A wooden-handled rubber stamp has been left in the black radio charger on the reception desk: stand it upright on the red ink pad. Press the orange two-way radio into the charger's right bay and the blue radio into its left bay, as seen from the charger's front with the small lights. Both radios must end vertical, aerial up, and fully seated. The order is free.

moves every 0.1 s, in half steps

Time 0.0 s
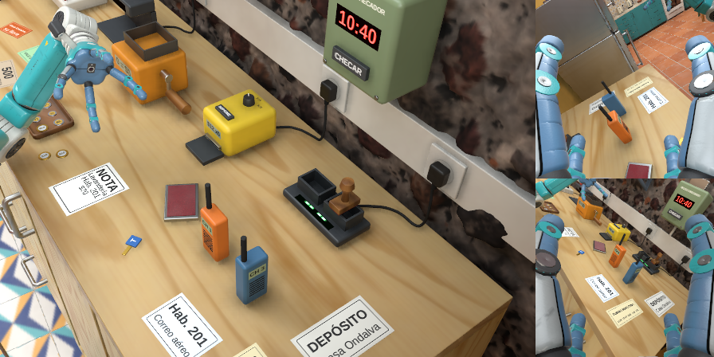C544 R450650316514507599593534485126t500427623i572500623m500572623r428500623e400704255 L431654462542507409414470458126t500573623i573500623m500427623r427500623e364703492

R498498501 L498498501
Li502500499r498500499
Li508500496r492500496
Li514500492r486500492
Li519500488r481500488
Li514500491r486500491
Li511500492r489500492
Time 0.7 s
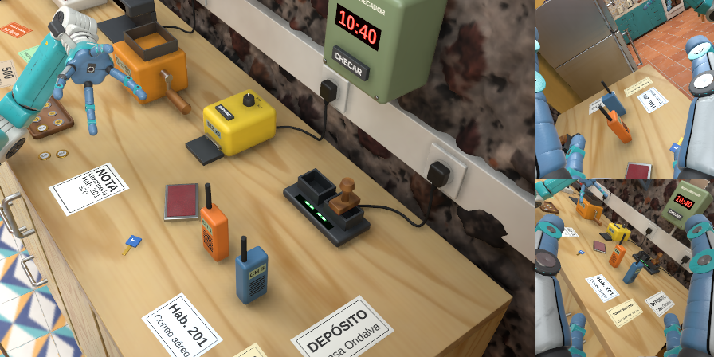C544 R450650316514507599593534485126t500427623i572500623m500572623r428500623e400705255 L431654462542507409414470458126t500573623i590500613m500427623r410500613e363703492

Li505500496r495500496
Li503500497r497500497
Lt500499500m500501500
L510498498503498501500t500491500m500509500
L524502496507492506500t500488500m500512500
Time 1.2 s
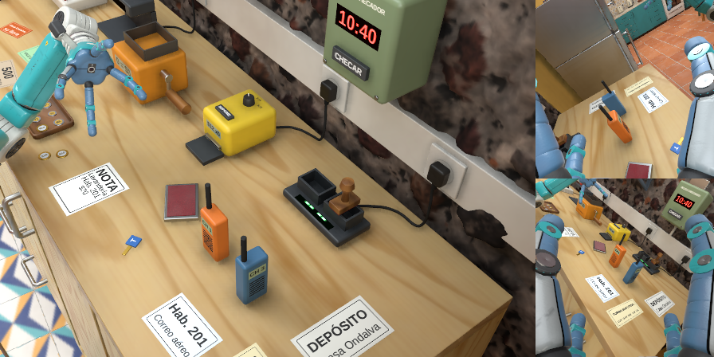C544 R450650316514507599593534485126t500427623i572500623m500572623r428500623e400705255 L432655462542508410415470457126t500570623i596500609m500430623r404500609e364703492

L545506494511486511500t500489500i501500500m500511500r499500500
L565510490515482515500t500492500m500511500
L580514488517476519500t500494500m500511500
L584516488519474520500t500495500m500511500
L586516487519474520500t500495500m500511500
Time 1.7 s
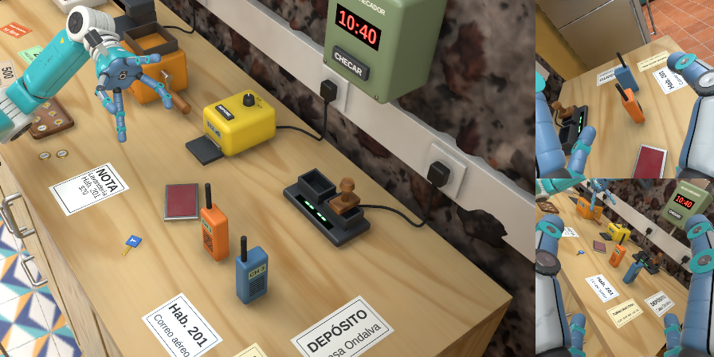C544 R450650316514507599593534485126t500427623i572500623m500572623r428500623e400705255 L451659460555527421429465439094t500555624i597500608m500448623r403500608e369693498

L589514489519474520500t500494500m500511500e533428532
L589514489521474519500t500492500m500511500
L589516489522472521500t500492500m500512500
L589514489519472520500t500492500m500512500
L588514487519474520500t500493500m500506500
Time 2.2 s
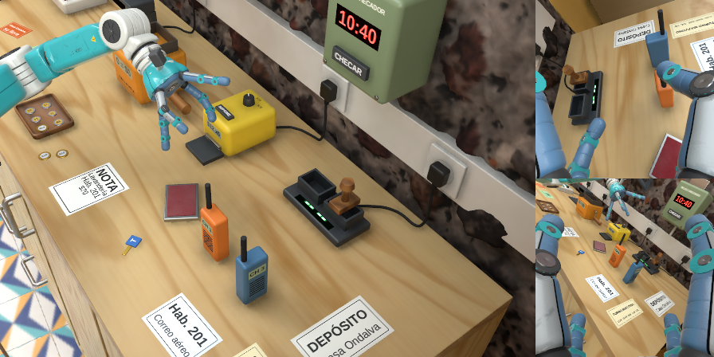C544 R450650316514507599593534485126t500427623i572500623m500572623r428500623e400705255 L476665457564552443453467418067t500545624i596500608m500464624r404500608e381671505

L578512489519476518500t500489500m500505500
L564508492514480513500t500488500
L554506494514482512500t500490498i499500501m500516495r501500501
L551508498512484512500t500496499i499500500m500501499r501500500e559472481
Re500500500 L555508496512482512500t500498500m500498500e574518475
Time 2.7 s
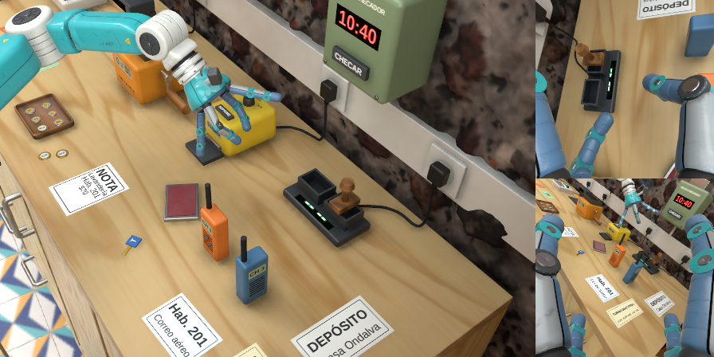C544 R450650316514507599593534485126t500427623i572500623m500572623r428500623e399704255 L494669455563568463473474407041t500530622i596500609m500476621r404500609e396651502

L561510489514482512500i501500499r499500499e587536465
Re504502498 L567510489515482515500i503500497r497500497e595530453
L579508486518478516500i503500497r497500497e605518436
L587514485519474518500i503500497r497500497e606504422
L592526487519474520500
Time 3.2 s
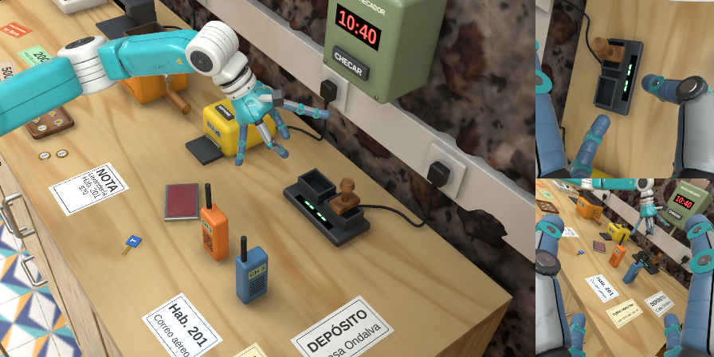C544 R450650316514507599593534485126t500427623i572500623m500572623r428500623e399704255 L514674452556581486496486401047t500530623i594500611m500470623r406500611e423658487

L593530489520476517500
L585538490517480515500
L569542493513486510500
L545538498506492504500
L523528503503496501500
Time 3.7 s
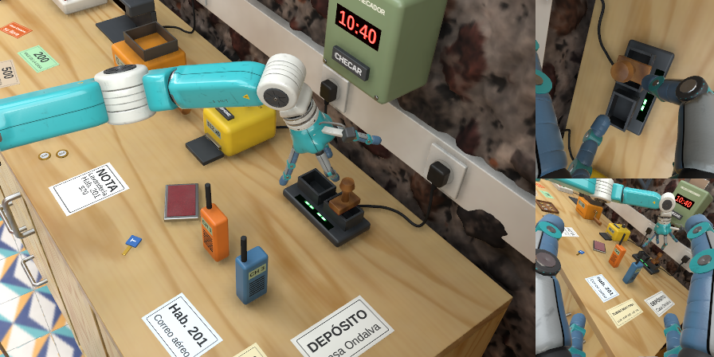C544 R450650316514507599593534485126t500427623i572500623m500572623r428500623e399704255 L535685450546589505512499401047t500530623i594500611m500470623r406500611e442656464

L506514504
hold
hold
L498498501
hold
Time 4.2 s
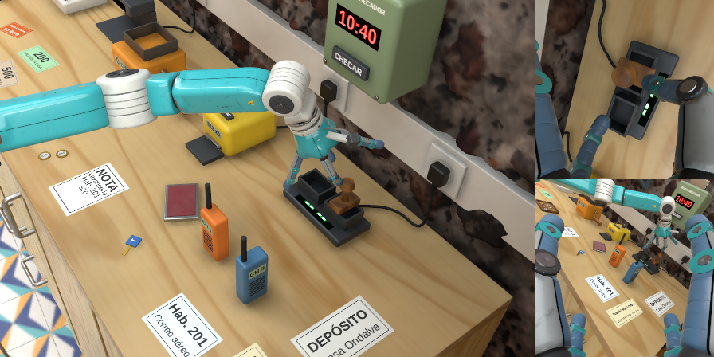C544 R450650316514507599593534485126t500427623i572500623m500572623r428500623e399704255 L536687451546589506513500401047t500530623i594500611m500470623r406500611e443656462

L498496501
L498494501
L496492502
hold
hold
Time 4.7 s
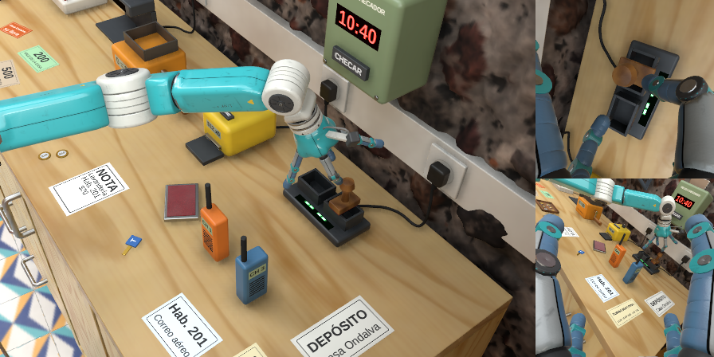C544 R450650316514507599593534485126t500427623i572500623m500572623r428500623e399704255 L536687451546589506513500401047t500530623i594500611m500470623r406500611e443656463

hold
L506510498
L512524497
L521542498500502500500
L526552500t500496500i503500498m500503500r497500498
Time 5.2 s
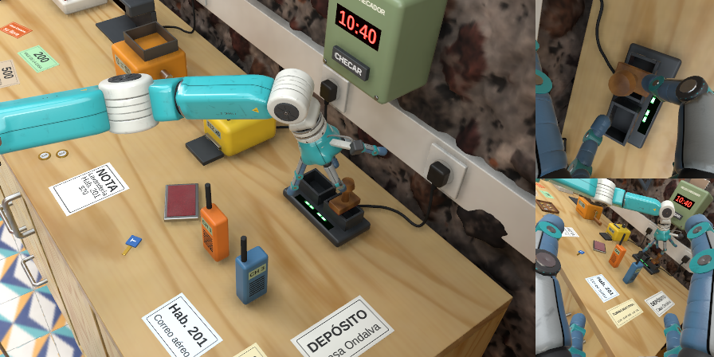C544 R450650316514507599593534485126t500427623i572500623m500572623r428500623e399704255 L539693450545589505513500401047t500530623i594500611m500470623r406500611e444658459

L522544500t500495500m500504500
L513526501t500495500m500504500
L507510501t500495500m500504500
L503502501t500495500m500504500
Lt500495500m500504500
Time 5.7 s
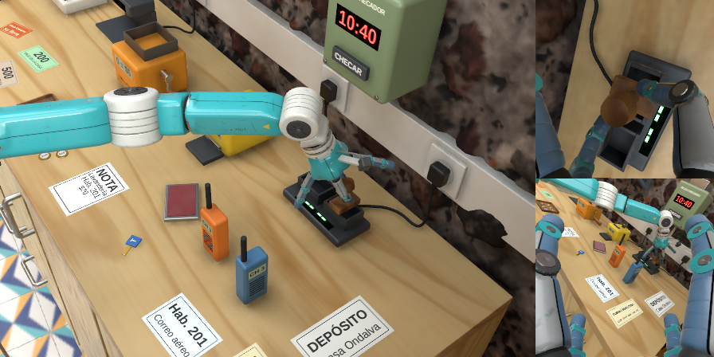C544 R450650316514507599593534485126t500427623i572500623m500572623r428500623e399704255 L543701450546589505512500401034t500522623i596500609m500475623r404500609e447660453

Lt500495500m500504500
Lt500495500m500504500
Lt500495500m500504500
Lt500495500m500504500
Lt500495500m500504500
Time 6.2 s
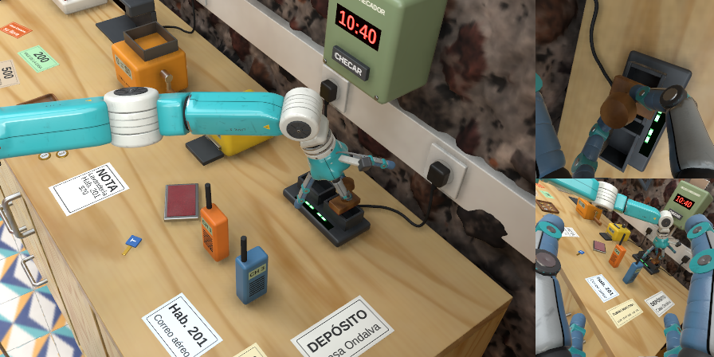C544 R450650316514507599593534485126t500427623i572500623m500572623r428500623e399704255 L543701450546589505512500401022t500515623i596500609m500480623r404500609e447660454

Lt500495500m500504500
Lt500495500m500505500
Lt500497498m500504498
Lt500494496i497500503m500510495r503500503
Lt500491494i495500504m500514492r505500504
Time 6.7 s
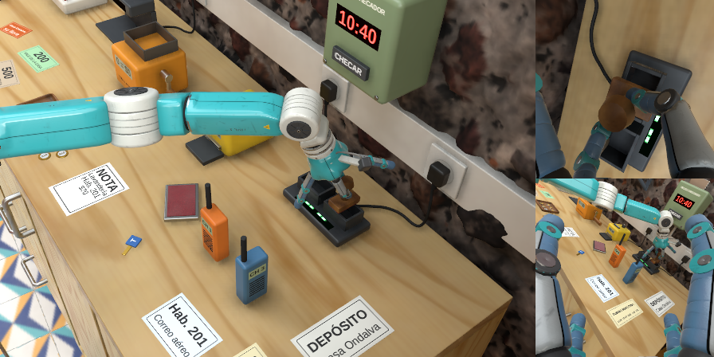C544 R450650316514507599593534485126t500427623i572500623m500572623r428500623e400704255 L543701450546589505512500401013t500510623i596500609m500484623r404500609e447660454

Li495500504r505500504
Lt500492496i495500504m500511495r505500504
Li495500504r505500504
Lt500495497i495500504m500507497r505500504
L498494501i494500504r506500504
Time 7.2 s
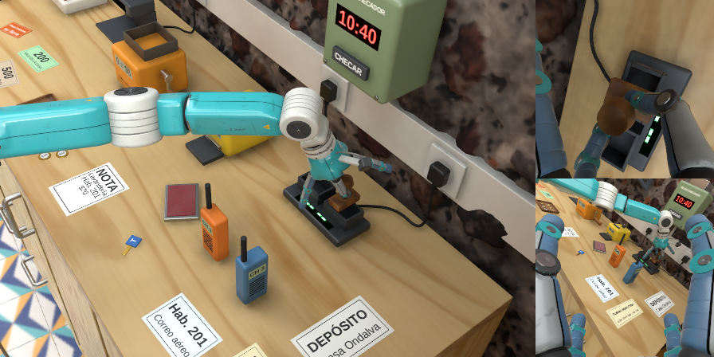C544 R450650316514507599593534485126t500427623i572500623m500572623r428500623e400704255 L543701450546589505512500401010t500509622i588500615m500486622r412500615e447660454

L496474502i495500503r505500503
L490456502
L467460503500498500500i496500502r504500502
L442476507500494500500i495500502r505500502
L421488514500494500500t500494497i495500502m500509496r505500502e451524588
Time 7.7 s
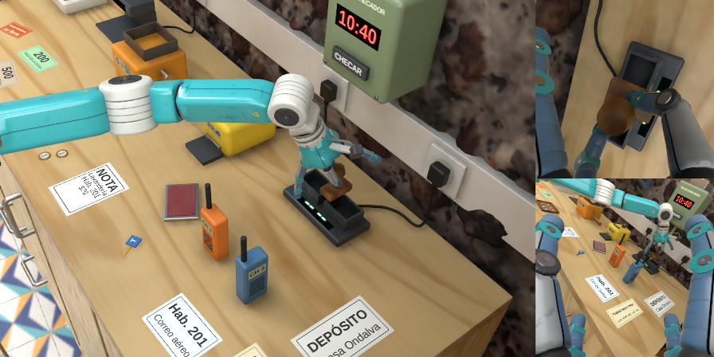C544 R450650316514507599593534485126t500427623i572500623m500572623r428500623e399704255 L536694451546589507514500401010t500509622i581500619m500486622r419500619e442659463

L403498513498494501500t500492496i495500502m500511494r505500502e436524595
L391504514498492501500t500490495m500514493e428520591
L387506515498490501500t500489494m500516492e428510581
L387506515500490500500t500488493m500518490e426496572
L389508515498492501500t500486491i499500501m500520488r501500501
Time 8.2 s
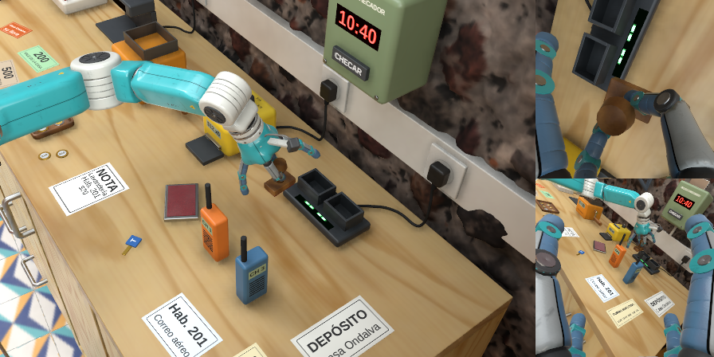C544 R450650316514507599593534485126t500427623i572500623m500572623r428500623e400704255 L508695455545588510522500402009t500509622i576500621m500486622r424500621e423662487

L389506515498492501500
L388506517499492503500
L388506517499490503500
L390506516498490501500
L393510515500492500500
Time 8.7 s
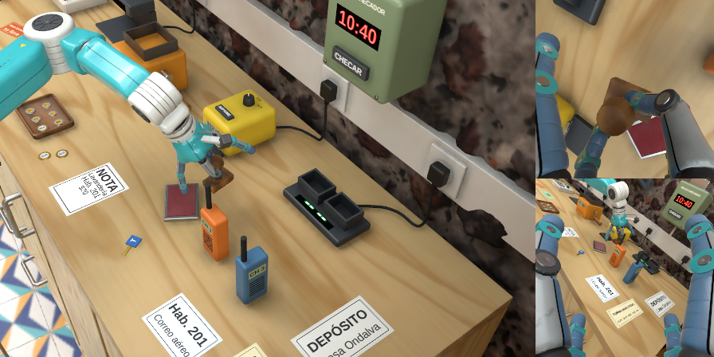C544 R450650316514507599593534485126t500427623i572500623m500572623r428500623e400704255 L478697460544589513530500405009t500508622i576500622m500487621r424500622e400650501

L403522513500494500500
L424530510498496501500
L452532505
L477526503t500488493m500518490
L493512503501498502500t500493497i499500500m500511495r501500500
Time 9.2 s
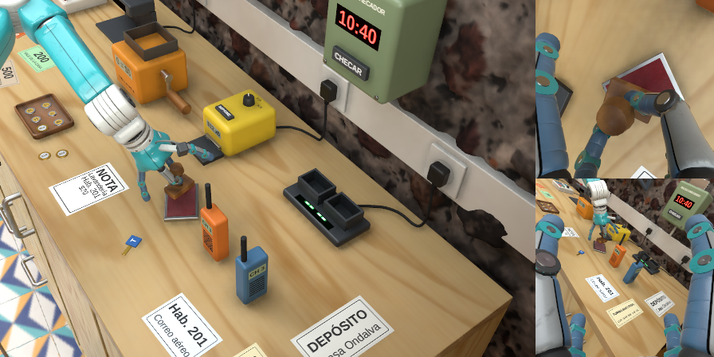C544 R450650316514507599593534485126t500427623i572500623m500572623r428500623e400704255 L460705462544589514533499406009t500508622i576500622m500487622r424500622e388630500

Lt500495498m500508497
L499496498500500500500
Lm500508496
L500498500498500501500i501500500r499500500
L500502500496500500500
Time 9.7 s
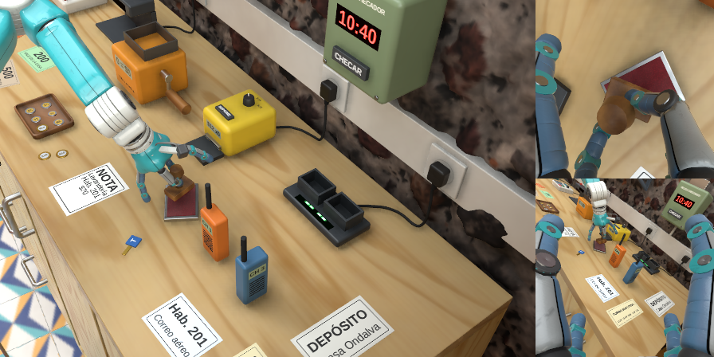C544 R450650316514507599593534485126t500427623i572500623m500572623r428500623e400704255 L460706462543589515534499406010t500509623i575500622m500486622r425500622e388631500

L500504500496500500500
L500506500496500500500
L500508500496500500500
L500506500496500500500
L500506500496500500500
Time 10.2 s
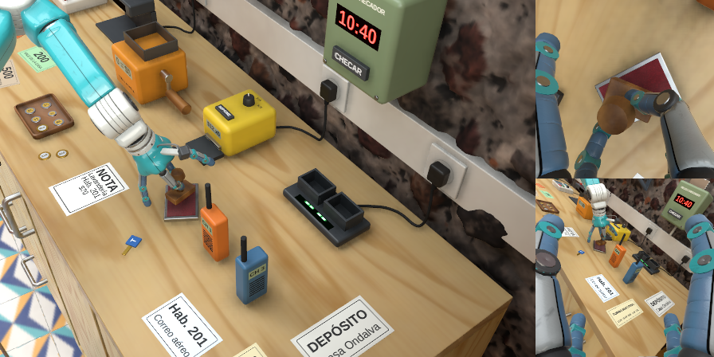C544 R450650316514507599593534485126t500427623i572500623m500572623r428500623e400704255 L461708462543590511534495406010t500509623i576500622m500486622r424500622e388631500

L500506500
L500508500
L500508500
L498508501
L498508501
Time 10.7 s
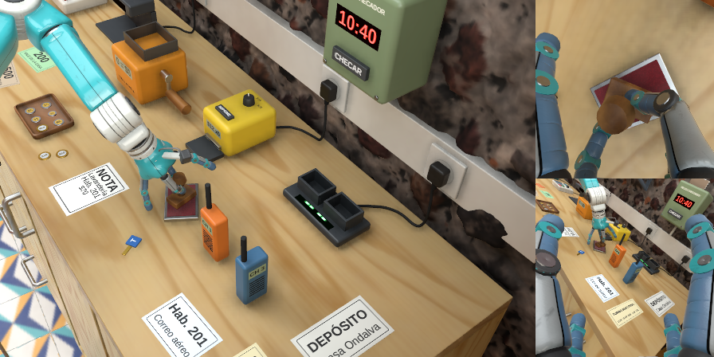C544 R450650316514507599593534485126t500427623i572500623m500572623r428500623e400704255 L461711462543590510533494406010t500509623i576500622m500486622r425500622e389634501

L498498501t500493496m500509496
Lt500491495m500511495
hold
Lm500512494
Lt500491495
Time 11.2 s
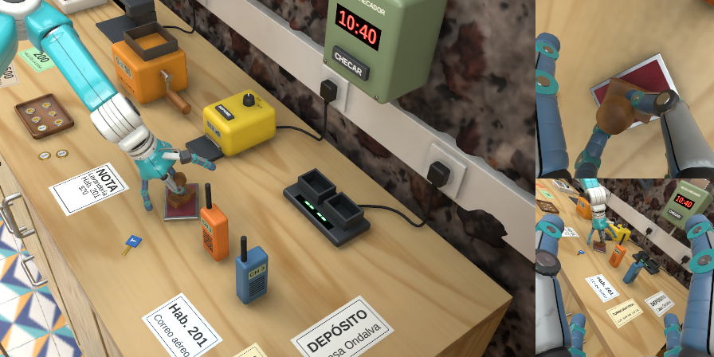C544 R450650316514507599593534485126t500427623i572500623m500572623r428500623e400704255 L461711462543590510534494406009t500509623i576500622m500487622r425500622e389635501

hold
Lm500511494
L497496499t500496498m500505498
L497494499t500501500m500500501
Lt500502500m500498500
L500494500t500503500m500497500
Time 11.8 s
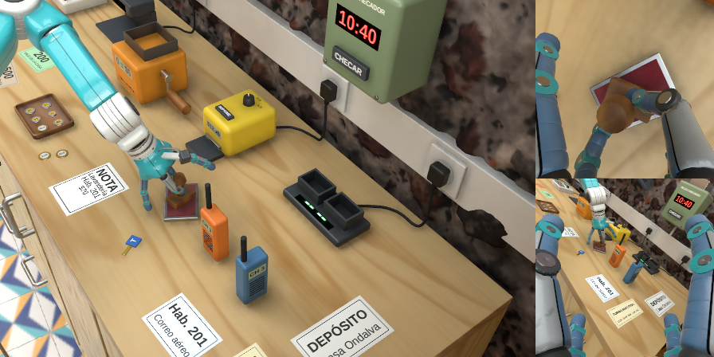C544 R450650316514507599593534485126t500427623i572500623m500572623r428500623e400704255 L461711462543590510534494406013t500511623i576500622m500485622r425500622e389634501

Lt500503499m500496499
Lt500511500i507500496m500491500r493500496
Lt500516501i512500494m500486501r488500494
Lt500514501i514500492m500490501r486500491
Lt500508500i511500493r489500493
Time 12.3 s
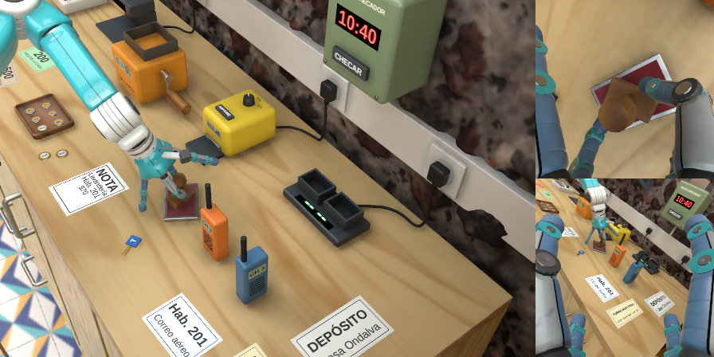C544 R450650316514507599593534485126t500427623i572500623m500572623r428500623e400704255 L461711462543590510533494406042t500527623i588500615m500472623r412500615e389634501

Li509500493m500498500
Lr495500496
L493486499
L486470497i503500498r497500497
L478446490500498500500r497500497
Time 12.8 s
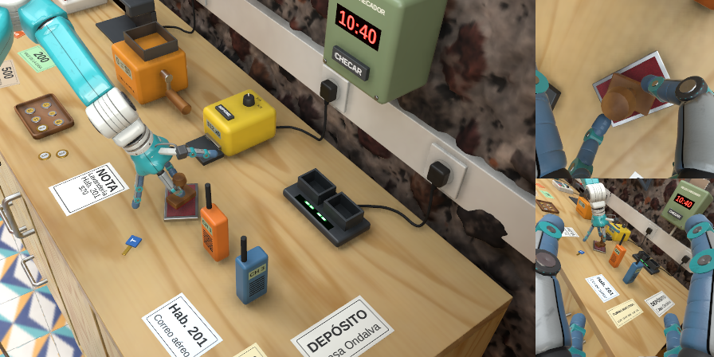C544 R450650316514507599593534485126t500427623i572500623m500572623r428500623e400704255 L459707461543590510534494406045t500529623i595500610m500471623r407500612e388629500

L474426479502496499500t500501500m500499500r497500497
L481432471502494499500t500509500i502500498m500490500r498500498
L494456470502494499500t500514500m500486500r496500496
L504474472502496499500
L505478476504496498500
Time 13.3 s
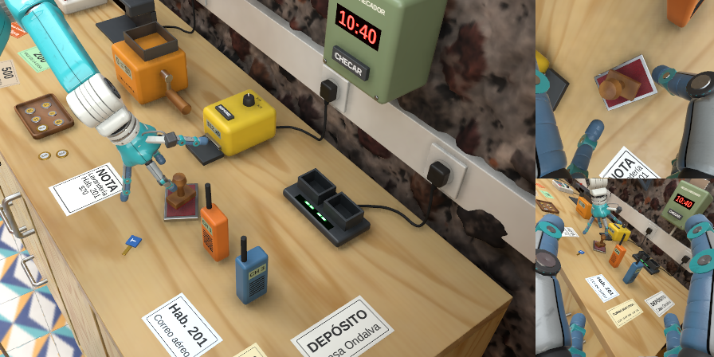C544 R450650316514507599593534485126t500427623i572500623m500572623r428500623e400704255 L457694454543589514538496407070t500542623i595500610m500459623r408500612e387623497

L504476474504494498500
L504476472502494499500
L507474465504494498500
L510466452506490498500
L514462442507488497500
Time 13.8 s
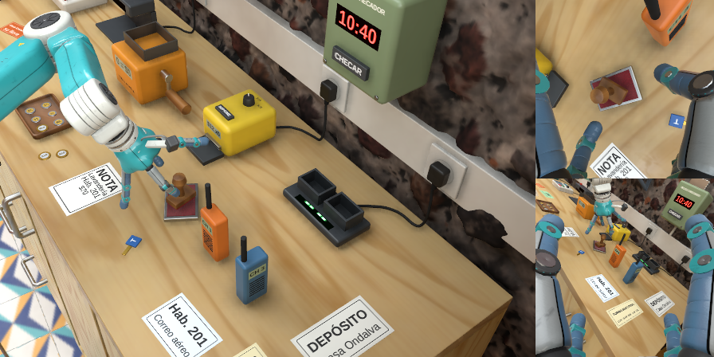C544 R450650316514507599593534485126t500427623i572500623m500572623r428500623e400704255 L459687444544588520544498410072t500543623i595500610m500457623r408500612e404651499

L516462441507488497500
L517458438507488497500e597502437
L518458436507488497500e586454435
Re499500498 L527464434507486497500e573430432
L537476432509484496500e566430426
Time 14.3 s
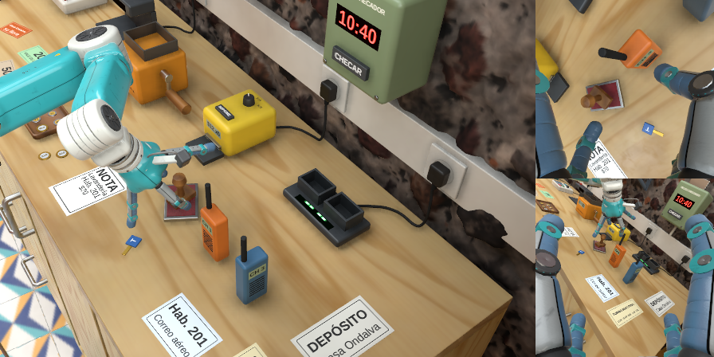C544 R450650316514507599593534485126t500427623i572500623m500572623r428500623e399704255 L466678426543585532555503417072t500543623i595500610m500457623r408500612e429648482

L536494452507488497500e544446440
L528512484504494498500e514470477
L512516503e499490498
L502506506499500498500
hold
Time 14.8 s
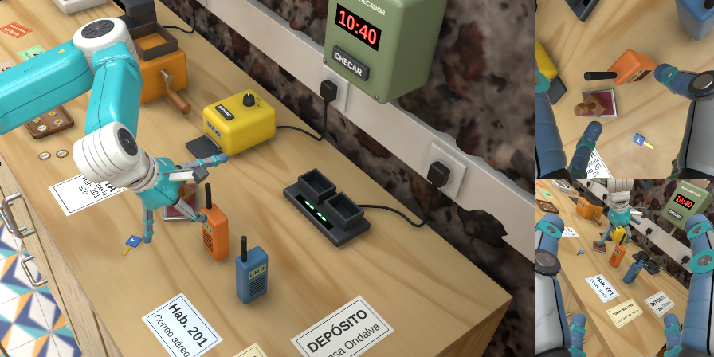C544 R450650316514507599593534485126t500427623i572500623m500572623r428500623e399704255 L471681423542583536559505419072t500543623i595500610m500457623r408500612e435640474

hold
L499498503
L506508508496500502500e490494513
L513522516491500504500e481492521
L521538524488502503500e476506530
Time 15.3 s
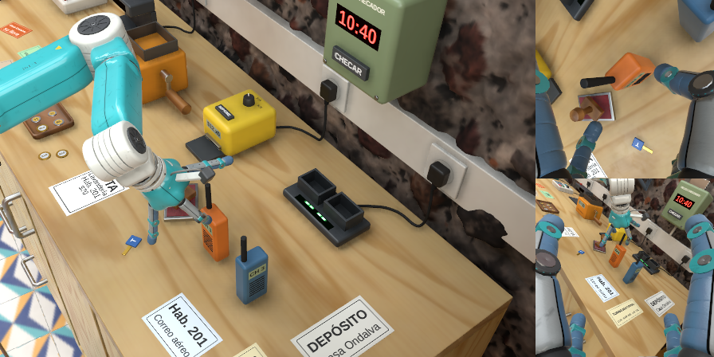C544 R450651316514507599593534485126t500427623i572500623m500572623r428500623e400704255 L473685425541585532559503419072t500543623i595500610m500457623r408500612e432640476

L526550530488502503500e476516530
L527554528
L524552520
L519538514498500501500
L511524511t500496500i501500499m500504500
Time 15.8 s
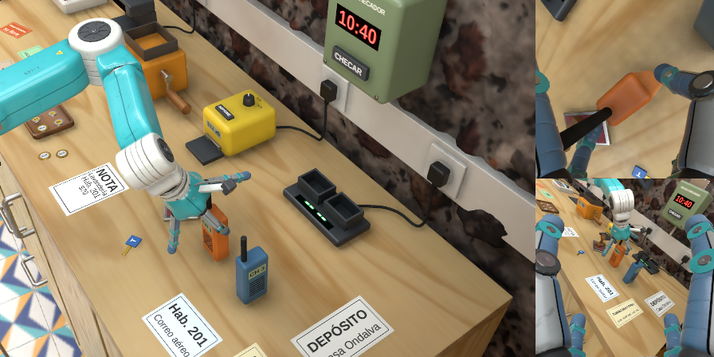C544 R450650316514507599593534485126t500427623i572500623m500572623r428500623e400704255 L480698430539588528559500419072t500543623i595500610m500457623r408500612e429645481

L505510507t500488500m500512500
L501502502t500488500
Lt500488500m500512500
Lt500496499m500506499
Lt500485494i499500500m500522491r498500498
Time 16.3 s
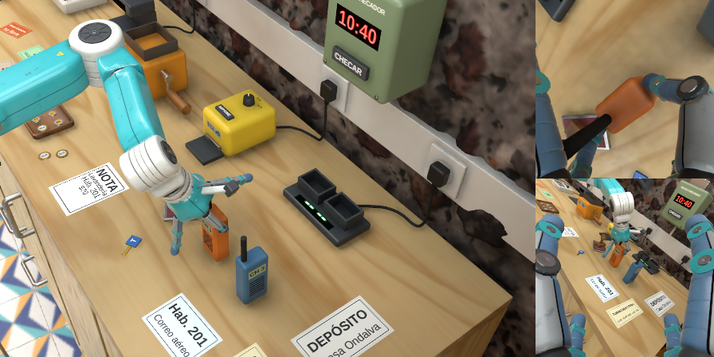C544 R450650316514507599593534485126t500427623i572500623m500572623r428500623e400704255 L480699431539587528558500419049t500531623i594500610m500469623r408500612e429646481

Lt500473486i498500502m500538478r501500500
Lt500466480i496500504m500544469r503500502
Lt500468481i495500504m500543470r503500503
Lt500467481i495500504m500544470r502500502
Li495500503r501500501
